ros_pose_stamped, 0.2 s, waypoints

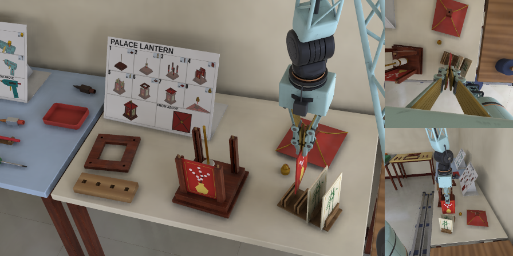R 325 -430 254, 1 -1 -100, -100 9 -1, 2. Base. Camera 166 568 1318, 31 -65 -70, -94 -34 -10
pose: {position: {x: 0.3251, y: -0.4303, z: 0.2539}, orientation: {x: 0.676, y: -0.737, z: 0.005, w: 0.001}}
gripper: {position: 0.0024}
base: {forward: 0.0000, left: 0.0000, turn_left: 0.000}

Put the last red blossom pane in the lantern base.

pose: {position: {x: 0.3526, y: -0.4352, z: 0.2979}, orientation: {x: 0.769, y: -0.639, z: 0.000, w: -0.002}}
gripper: {position: 0.0000}
base: {forward: 0.0001, left: 0.0001, turn_left: 0.000}
